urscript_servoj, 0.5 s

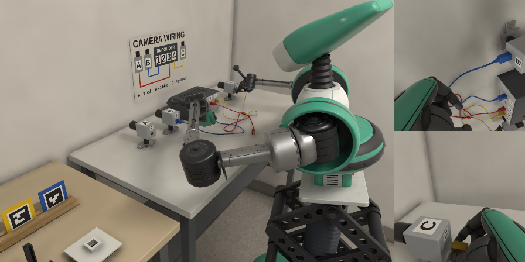R joints -20 72 28 99 12 -73 128, 466 -699 61, 59 -36 -73, -30 -93 22, 4, tips 14 33 124, 16 60 125, 6 45 63, -10 43 56, -22 41 52. L joints 85 26 -76 101 94 -50 164, 478 -167 135, 9 -100 -2, 6 -1 100, 15, tips 15 -26 124, 15 -68 125, 6 -43 74, -10 -40 66, -22 -40 60. Torso joints 206. Base. Camera 97 966 612, 31 -85 -43, -94 -35 0
servoj([-0.3453, 1.2545, 0.4902, 1.7246, 0.2092, -1.2747, 2.2421]) # right
rq_move(244) # right
set_thumb([0.014, 0.033, 0.124]) # right
set_index([0.016, 0.060, 0.125]) # right
set_middle([0.006, 0.045, 0.063]) # right
set_ring([-0.010, 0.043, 0.056]) # right
set_little([-0.022, 0.041, 0.052]) # right
servoj([1.4764, 0.4589, -1.3243, 1.7652, 1.6375, -0.8653, 2.8666]) # left
rq_move(216) # left
set_thumb([0.015, -0.026, 0.124]) # left
set_index([0.015, -0.068, 0.125]) # left
set_middle([0.006, -0.043, 0.074]) # left
set_ring([-0.010, -0.040, 0.066]) # left
set_little([-0.022, -0.040, 0.060]) # left
set_torso([0.206])
set_base([0.000, 0.000, 0.0000])

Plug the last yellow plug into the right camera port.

servoj([-0.3224, 1.3302, 0.4112, 1.6895, 0.2437, -1.2614, 2.3103]) # right
rq_move(255) # right
set_thumb([0.020, 0.064, 0.110]) # right
set_index([0.022, 0.029, 0.109]) # right
set_little([-0.022, 0.041, 0.051]) # right
servoj([1.4778, 0.4568, -1.3222, 1.7593, 1.6420, -0.8683, 2.8622]) # left
set_thumb([0.015, -0.025, 0.124]) # left
set_index([0.015, -0.069, 0.125]) # left
set_middle([0.006, -0.043, 0.075]) # left
set_little([-0.022, -0.039, 0.059]) # left
set_torso([0.205])
set_base([0.000, 0.000, -0.0008])
